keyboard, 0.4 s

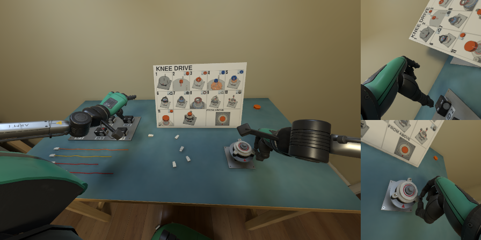R 249 383 235, 0 100 -1, 37 1 93, 3, tips 15 32 107, 18 58 107, 7 43 68, -10 41 60, -21 40 55. L -254 317 450, -7 70 71, -51 59 -63, 69, tips 15 12 123, 15 -101 125, 7 -43 75, -10 -40 66, -21 -39 60. Base. Head 22 36. Camera 450, -3 68 74, 100 5 0

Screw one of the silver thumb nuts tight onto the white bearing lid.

R> a2 r1 s3 e47 x3 thumb -2 -9 6 index -1 8 5 middle 0 0 -3 ring 0 1 -1 little 0 0 -2
